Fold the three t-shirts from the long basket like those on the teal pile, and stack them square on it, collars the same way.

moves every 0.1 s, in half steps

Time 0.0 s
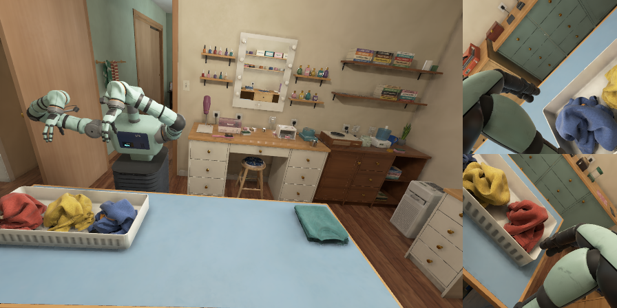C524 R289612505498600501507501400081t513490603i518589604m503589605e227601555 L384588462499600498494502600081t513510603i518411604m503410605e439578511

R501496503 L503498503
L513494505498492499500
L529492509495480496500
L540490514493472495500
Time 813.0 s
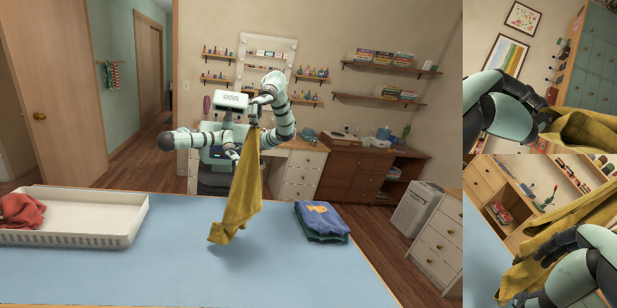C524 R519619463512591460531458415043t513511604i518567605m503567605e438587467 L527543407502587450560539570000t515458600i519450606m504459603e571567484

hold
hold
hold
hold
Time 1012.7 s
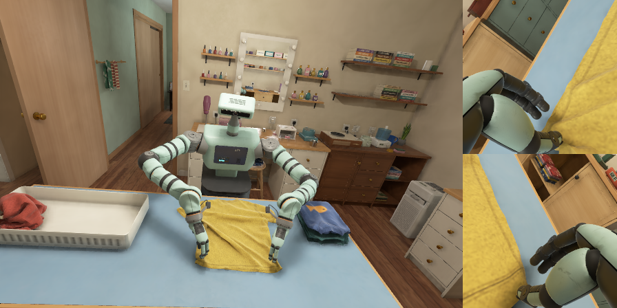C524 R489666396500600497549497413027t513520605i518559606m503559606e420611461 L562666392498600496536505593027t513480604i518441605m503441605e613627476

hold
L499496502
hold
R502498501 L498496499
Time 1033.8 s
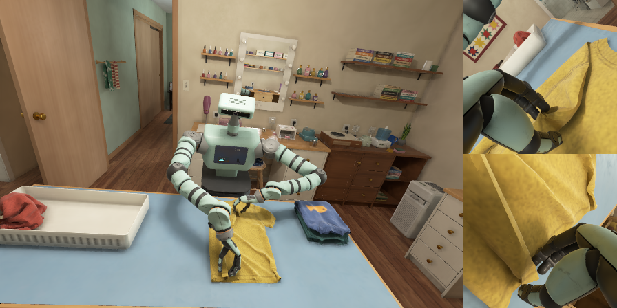C524 R510670378472574439594535500025t512521604i518558606m504558605e453618453 L528670457464593498593536513027t513480604i518441605m503441605e631626493

R499496504i500505500m500505500 L499496502t500506500m500494500
hold
Li500499500
hold
R501494503501500498500 L499496502
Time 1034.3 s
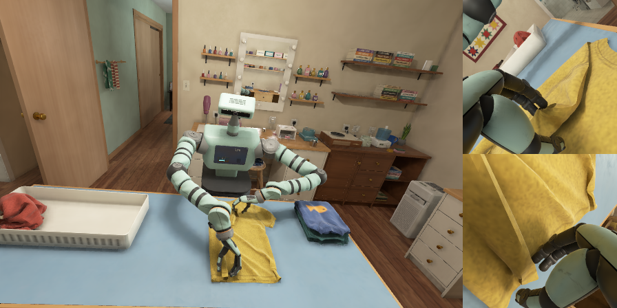C524 R510670378472574439594535500034t512516604i518562606m504562605e453618453 L528670457464593498593536513037t512485604i518436605m503436605e631626493

R507492503504500491500 L506494502500500494500
R516490504504502484500 L514492502501500487500
R518490503505502483500 L516490502502498486500
R517490505506500481500 L516490502502498484500
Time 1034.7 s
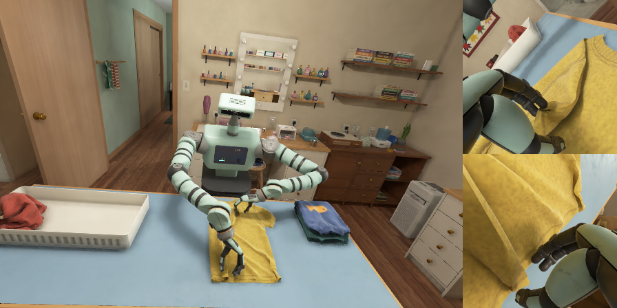C524 R514669378479579442597526500034t512516604i518562606m504562605e453619453 L531669456471596498595529514037t512485604i518436605m503436605e631622492

R516490504506500481500 L516490502502500484500
R516488504507502483500 L514486503502500486500
R511476509508506486500 L512474503500500485500
R504462512510508487500 L513460501500502485500
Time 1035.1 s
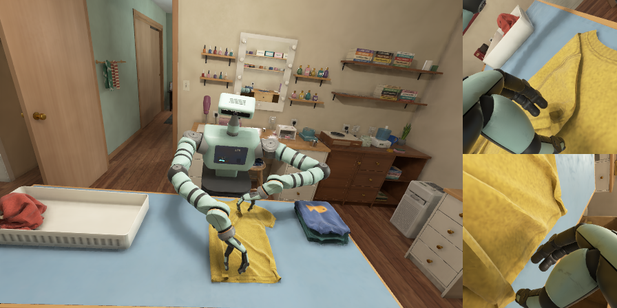C524 R518667379488584447599513499034t512516604i518562606m504562605e453620453 L535666456483599499597517514037t512485604i518436605m503436605e631616491

R501456513512508486500 L511454500502502484500
R499456513512510487500i500501500m500501500 L508454501502500484500
R499456513512510487500 L509454499502500486500
R502458512512508487500 L509458499501500487500
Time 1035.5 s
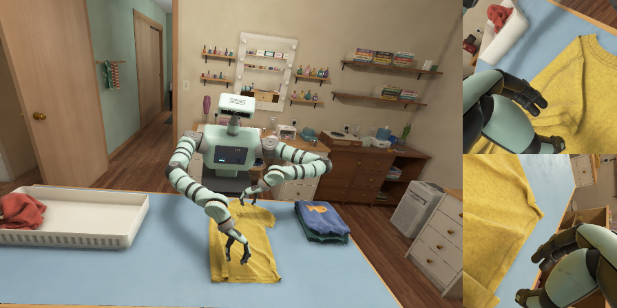C524 R518658382494589455600503493034t512516604i518563606m504563605e450616453 L539656456495600500599505514037t512485604i518436605m503436605e630607490

R501474509 L504474501501500492500
R500490506503502499500
hold
R499498502
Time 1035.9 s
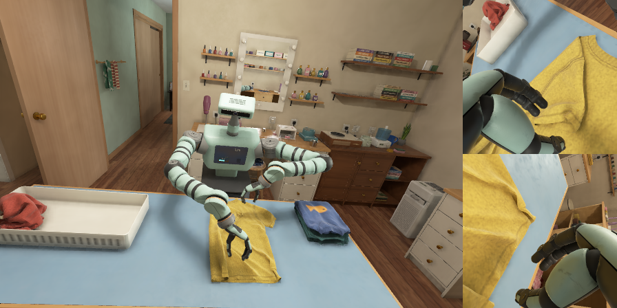C524 R519656383495591458600501490035t512516604i518563606m504563605e450615453 L539653456498600501599502514037t512485604i518436605m503436605e630604489

hold
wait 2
R497496503 L497498501
L496498500
R497498503
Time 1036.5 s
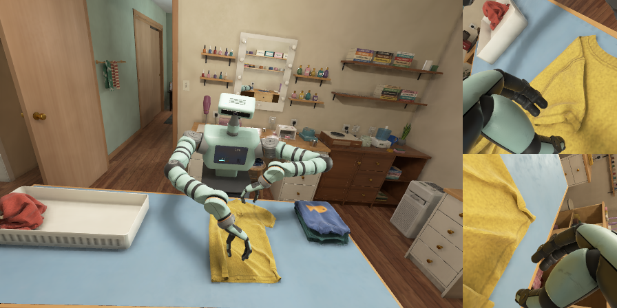C524 R519656383495591458600501490035t512516604i518563606m504563605e450615453 L539654456498600501599502514037t512485604i518436605m503436605e629604489

hold
hold
R498494506e500494500 L502494501
R485478522504500500500 L515484489498498499500
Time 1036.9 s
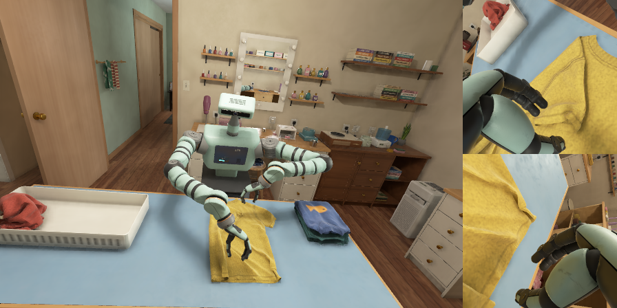C524 R518656383495591458600501490035t512516604i518563606m504563605e449614453 L539653456498600501599502514037t512485604i518436605m503436605e630604489

R472462543508500501500 L531472476494496498500t500499500
R466456551510500502500 L537468472492496499500i500501500m500501500
R466456551512500503500 L538468470494496500500
R469456550512500503500 L539468468494494498500t501496500i500502500e510482517
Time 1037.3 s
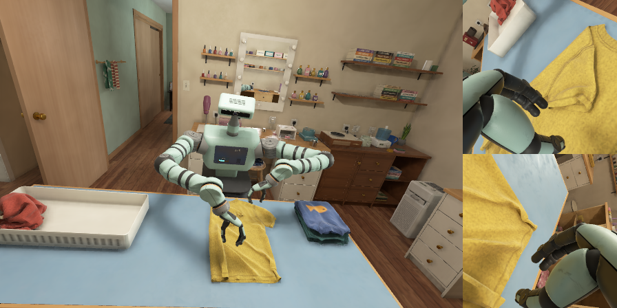C524 R512647393493593464599503490035t512516604i518563606m504563605e438609454 L547647449499600496599502517036t512485604i518437605m503436605e633601494

R470456548513500501500 L539468466494494498500t500499500i500501500m500501500
R468454547513500501500 L539470468494496498500t500495500i500503500m500502500
R465452549512500503500 L538468470494496498500t500501500i500499500m501500500
R465454550512500503500 L538468470493496497500t500501500i500500501m500501500
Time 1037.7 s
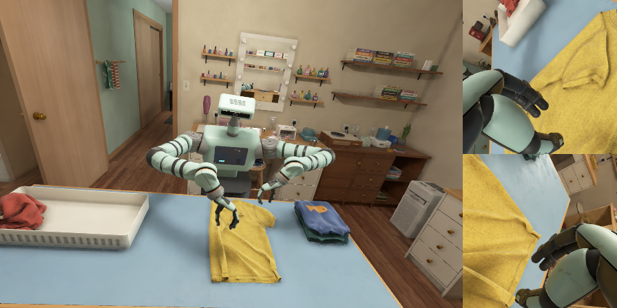C524 R505638403492596472599505491035t512516604i518563606m504563605e429602457 L557640441500600492598501520031t513481604i518439605m503438605e635598498

R467456549514502502500e472466517 L536468469492496499500i500500501
R467456549514502502500 L539468468494494500500i500501500
R473456552512500503500 L536472465494494498500
R495468556512498503500 L519492452493498497500t500499500
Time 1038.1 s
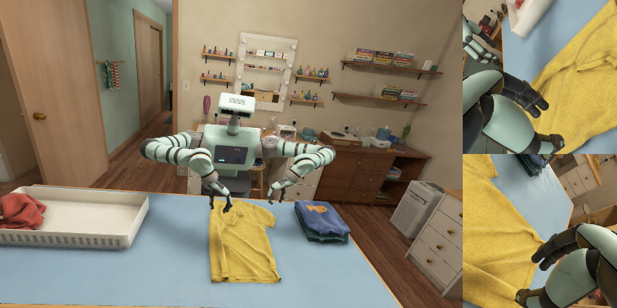C524 R498629415491598480599508490035t512516604i518563606m504563605e421595461 L565634433501599488597502524032t512483604i518439606m503438605e636596500

R517476559510498502500 L503510439491500496500t501500500i500501500
R525482560509500504500 L499520433491500496500t500499500m500501500
R528482563509500504500 L497520432490500498500t500500501m500499500
R529482566508498501500 L496520434490500498500t500496500i500503500m500501500
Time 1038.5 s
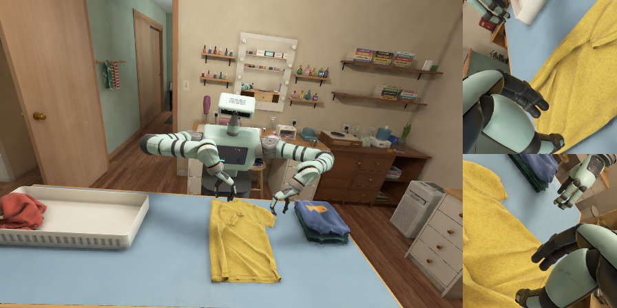C524 R503625428488598487599510491035t512516604i518563606m504563605e422590462 L566638418503598482597502524031t513483604i518439605m503439605e631600491

R528480565508498501500 L495520433488498497500t500499500i500501500m501500500
R527482562508500501500 L495520433489498496500m500501500
R527484562510500502500 L495520433489500496500i500499500m500501500
R528482563510498502500 L494520431488500497500
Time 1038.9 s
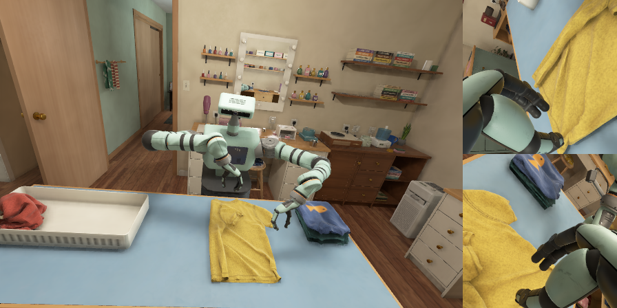C524 R510621442487599493599512492035t512516604i518563606m504563605e425585462 L565642402505597475597501524029t513482605i518441605m503439605e624606482

R529482561507498503500 L495520431490500498500e456518460
R528482563507500503500 L496520434490500498500t500499500
R525484560508500501500 L495516438488498497500
R514490536 L495508464
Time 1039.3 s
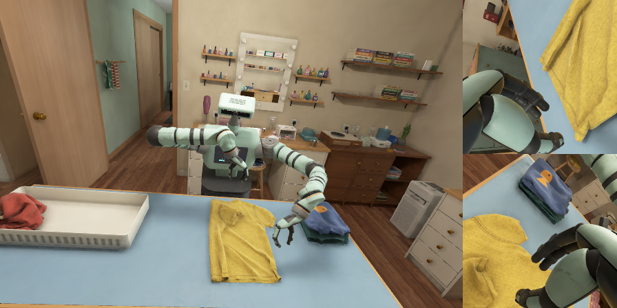C524 R516618455485599498599515494035t512516604i518563606m504563605e430580462 L565647387506595469597502524029t513481605i518440605m503440605e614610474

R504494512 L497500490
hold
hold
hold
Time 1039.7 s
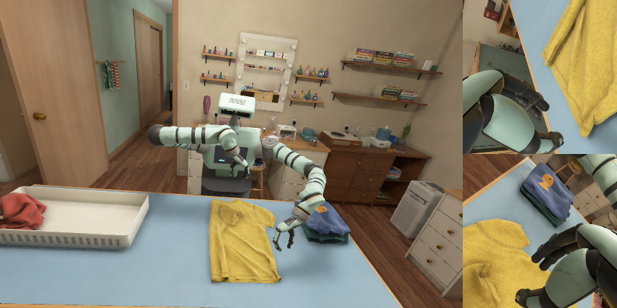C524 R517618457485599499599515494035t512516604i518563606m504563605e431580462 L565647385506594468597502524028t513481605i518440605m503440605e613610474

hold
hold
R498498499
hold
R499498502
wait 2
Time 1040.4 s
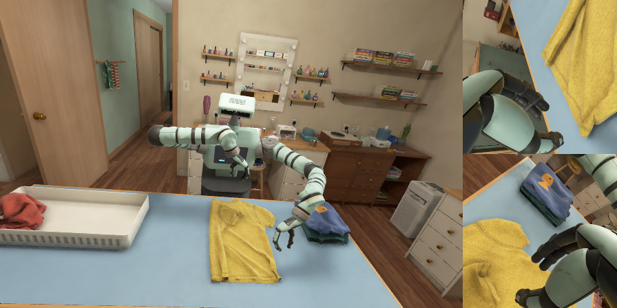C524 R517618456485599499599515494035t512516604i518563606m504563605e431580462 L565647385506594467597502524028t513481605i518440605m503440605e613610474

R521514506501494498500 L496504499498502499500
R543532511500490494500 L495512496496506499500
R552538510501490492500 L496516494494506498500
R552538510501490492500 L496516494494504498500
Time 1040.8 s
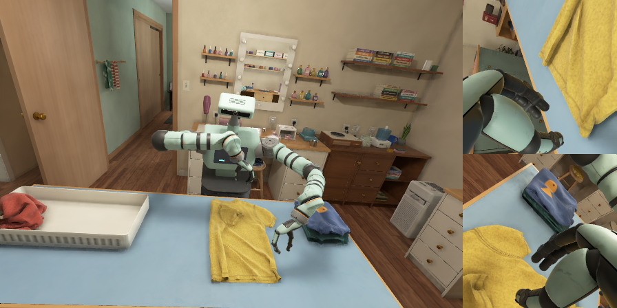C524 R525624458489599499599511500035t512516604i518563606m504563605e437585458 L564650384506593465598501521028t513481605i518440605m503440605e612612473

R550538509499490491500e540532482 L495516496496506499500
R549538511499490491500 L493514497496506500500
R549538511499490491500 L493512495496504500500
R549536511499488493500 L494512493494504498500
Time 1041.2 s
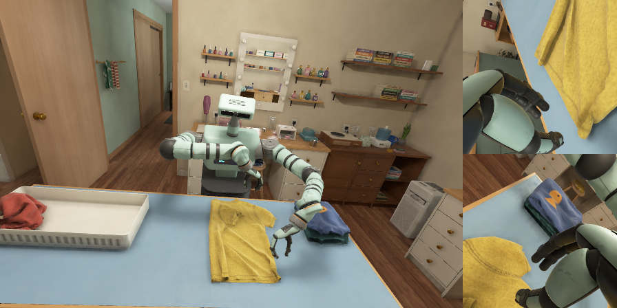C524 R537633459494600499600506508035t512516604i518563606m504563605e446592455 L563654382505592462599502517028t513481605i518440605m503440605e611615472

R549536511499488493500 L493516495494506498500
R549536511499490491500 L494514498496506500500
R548542511 L494514498
R546546510 L494514498
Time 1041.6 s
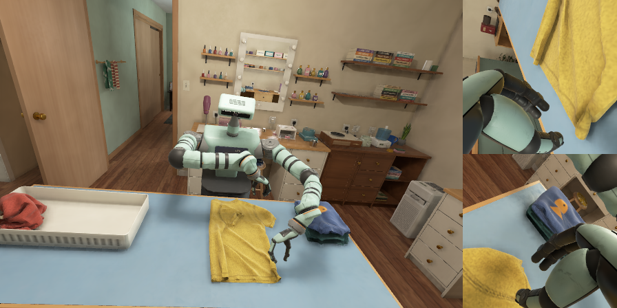C524 R548643461499600498599502515035t512516604i518563606m504563605e456600453 L562658380504591459599502513028t513481605i518440605m503440605e609618471

R544546509 L494512498
R543544511 L493512497
R543544511 L493512497e479504494
R543546511 L494512498
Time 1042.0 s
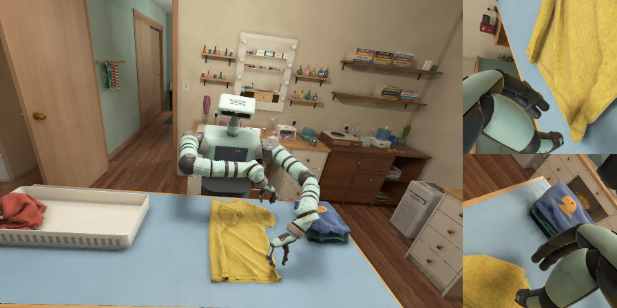C524 R559654463499600499599502515035t512516604i518563606m504563605e466606453 L561661379504591459599502513028t513481605i518440605m503440605e607620471

R543546511 L494512498
R539544509 L494514498
R522524505 L496506500
R506506502
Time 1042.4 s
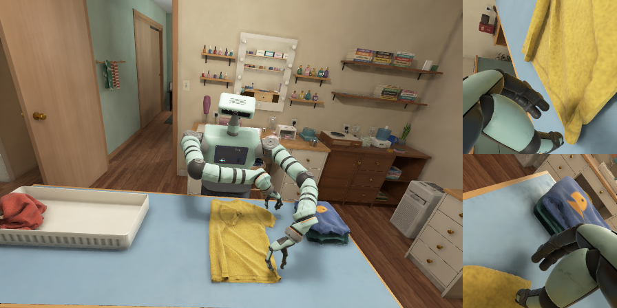C524 R567663464499600498599502515035t512516604i518563606m504563605e475612455 L560665378504591459599502513028t513481605i518440605m503440605e605621470

L497494503
hold
hold
hold
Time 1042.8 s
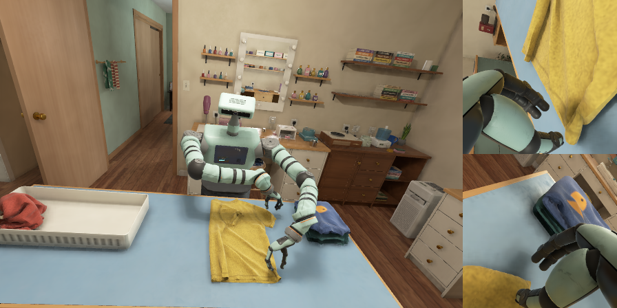C524 R567663464499600498599501515035t512516604i518563606m504563605e475612455 L560664378504591459599502513028t513481605i518440605m503440605e605621470

R497514501 L499508502
R495532502 L497520503
R495538502 L497524503
R495536502 L499522504
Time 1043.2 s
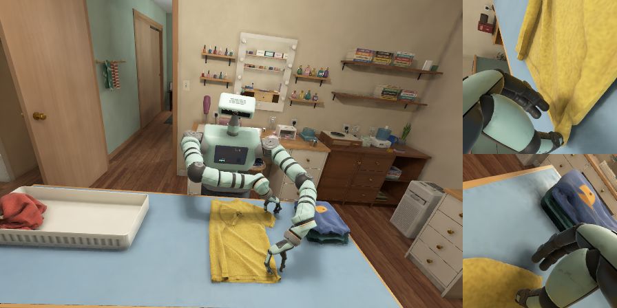C524 R567670464499600498599501515035t512516604i518563606m504563605e475616456 L560669378504591459599502513028t513481605i518440605m503440605e604624470

R495526502 L499518504
R497520503 L499516504
R497518501 L499516504
R497516501 L499516504
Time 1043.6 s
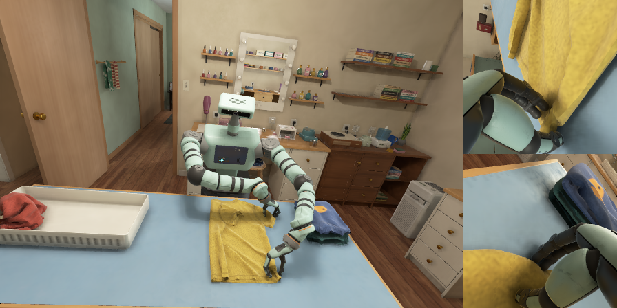C524 R566675464499600498599501515035t512516604i518563606m504563605e474620456 L560674378504591459599502514028t513481605i518440605m503440605e603626470

L497508503
R499504502t501499501 L499506502
Rt501500501i500498500 Lt500499500i501500500
Rt502507499i500494499m500498499 Lt500494499i501503500m500501500
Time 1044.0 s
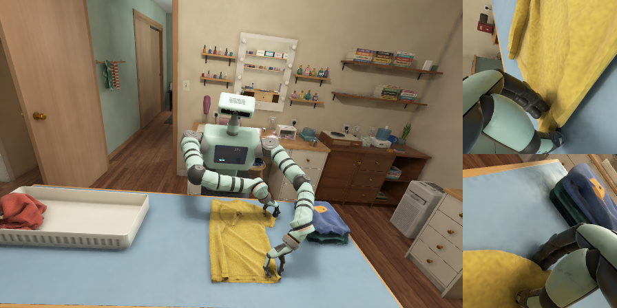C524 R566675464499600498599501515034t511516604i518562605m504563605e475620456 L560674378503591459599502514027t513480605i517441605m503440605e603627470

Rt502515497i499489498m500495499 Lt500498500i501501500m500502500
Rt503519495i499488497m500493498 Lt500496499i501502500m500501500
Rt502517496i499491498m500494499 Lt501490497i501507498m500504499
Rt501508499i500496499m500496500 Lt501483495i500511497m500505498
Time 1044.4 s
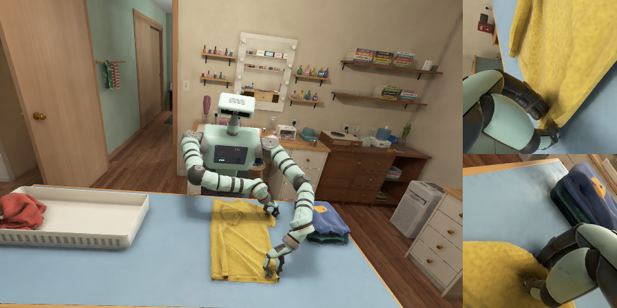C524 R566676464499600498599501515008t514533601i517550603m504556603e475621456 L560674378503591459599503514016t513472603i517445604m503443604e603627470

Rt500500502i500500501 Lt501486496i500510498
R497500501t500496502m500499501 Lt500493498i500505499
Rt499495502i500501501 Lt500501501i500500501m500501501
Rm500499501 Lt500504502i501499501
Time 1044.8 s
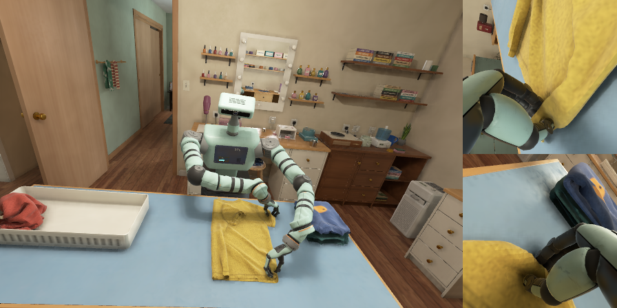C524 R566676464499600498599501515008t514532602i517551604m504555604e475621456 L560674378504591459599502514004t514465601i517450603m503446604e603627470

Rt499495502i501501501 Lt500502501i501501501m500501501
Rt499493502i501503501m500500501 Lt500502501i501500501
Rt499491502i500505501m500502501 Lt500502501i500499501
Rt499490502i500506501 Lt500503501
Rt500490502i500506501m500503501 Lt500504501i500498501
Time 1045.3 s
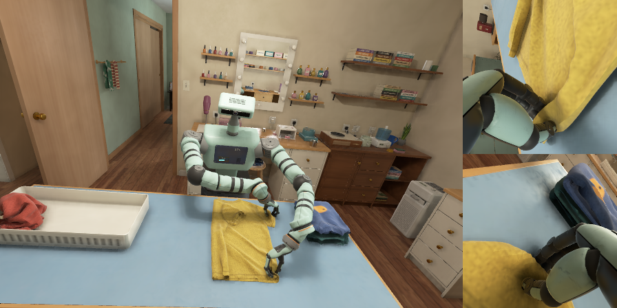C524 R566676464499600498599501515014t513528603i518554605m504555605e475621456 L560674378504591459599502514007t513468603i517451604m503447604e603627470

Rt500490502
Rt500498501i500499500m500499500 Lt500499500i501500500m500501500
Rt501507499i500494499m500496499 Lt500493498i500503499m500502499
Rt501514496i500489497m500494498 Lt501488496i500506498m500504499
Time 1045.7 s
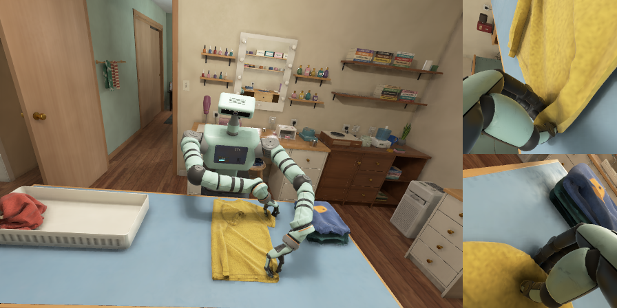C524 R566676464499600498599501515016t513527603i518554605m504555605e475621456 L560674378504591459599502514006t513468603i517451603m504448604e603627470

Rt502516495i500489497m500494498 Lt501491497i500505499
Ri499492497 Lt501491497i500506499
Rt501509497i499493498m500496499 Lt501490496i500507498m500502499
Rt501510497 Lm500503500
Lt501490496i500508498
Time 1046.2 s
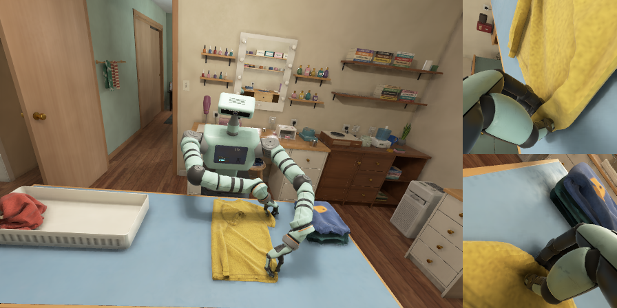C524 R566676464499600498599501515003t513534602i517549604m504550604e474621456 L560674378504591459599502514000t513464602i517452604m503452603e603627470

Rt502511496i500492497m500496499 Lt501489496m500502500
Ri500491497 Li500509497m500502499
Rt502511496 Lt501488495m500503499
Li500509497
Rt502512496m500496499
Lt501488495
Ri499490496m500495498 Li499510496
Rt502513495 Lt501487495
hold
Lm500503499
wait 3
Lt502487494
hold
R500502500
